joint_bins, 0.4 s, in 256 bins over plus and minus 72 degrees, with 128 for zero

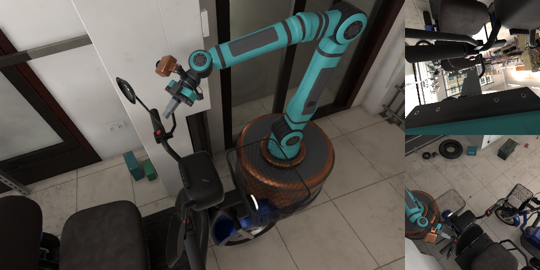R joints 50 -16 114 57 36 -67, 529 -383 1092, 86 -25 -43, 28 96 0, 0. Camera 986 69 1711, -53 -36 -77, -45 89 -11

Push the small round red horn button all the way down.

125 133 127 136 125 119 1
